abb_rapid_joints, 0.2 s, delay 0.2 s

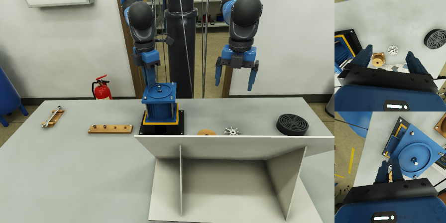R joints -16 0 105 0 -105 68, 419 -119 163, 0 0 -100, 79 61 0, 15. L joints -7 5 101 0 -105 -13, 460 171 169, 0 0 -100, 34 94 0, 94. Torso joints 840. Camera 1042 -4 525, -78 -7 -63, -5 100 -6
T_ROB_R: MoveAbsJ [-15.9,-0.1,104.9,0.2,-105.0,68.3], vmax, fine, tool0;
T_ROB_R: g_MoveTo 15.2;
T_ROB_L: MoveAbsJ [-6.7,4.6,100.5,0.1,-105.1,-13.0], vmax, fine, tool0;
T_ROB_L: g_MoveTo 94.0;
Set_torso [840.2];

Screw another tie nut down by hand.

T_ROB_R: MoveAbsJ [-15.9,-0.1,105.8,0.2,-105.9,67.3], vmax, fine, tool0;
